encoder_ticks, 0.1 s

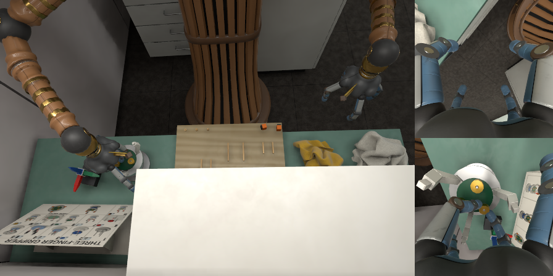R joints 70 77 -107 105 72 -78 89, 603 -417 134, 0 0 -100, 64 -77 0, 19, tips 0 -19 178, 136 0 165, 1 19 178, -135 0 167. L joints -59 -55 67 130 50 -97 104, 340 499 109, 0 0 -100, -1 -100 0, 150, tips 0 85 179, 85 0 179, 0 -84 179, -84 0 179. Torso joints 498. Base. Camera 861 50 1125, -33 -10 -94, -1 99 -10
2847,2920,830,3239,2871,1165,3060,19,0,-19,178,136,0,165,1,19,178,-135,0,167,1375,1420,2813,3530,2614,943,3226,150,0,85,179,85,0,179,0,-84,179,-84,0,179,498,0,0,2048

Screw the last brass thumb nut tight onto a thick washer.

2847,2920,830,3240,2871,1166,3057,4,0,-9,173,128,0,170,0,6,171,-127,0,172,1375,1420,2813,3530,2614,943,3226,150,0,85,179,84,0,179,0,-85,179,-85,0,179,498,0,0,2048
